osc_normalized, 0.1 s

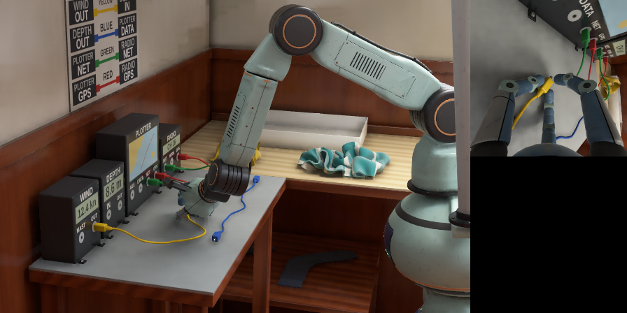R 561 28 839, 59 -57 -57, -40 -82 41, 20, tips 0 -17 147, 16 9 147, -16 10 146. Base. Camera 15 1643 1487, 24 -93 -29, -97 -26 2

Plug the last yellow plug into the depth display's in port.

[0.000, 0.000, 0.000, 0.000, 0.000, 0.000, 0.90, 0.000, -0.012, -0.011, 0.006, 0.000, -0.017, -0.001, 0.005, -0.018, 0.000, 0.000, 0.000]
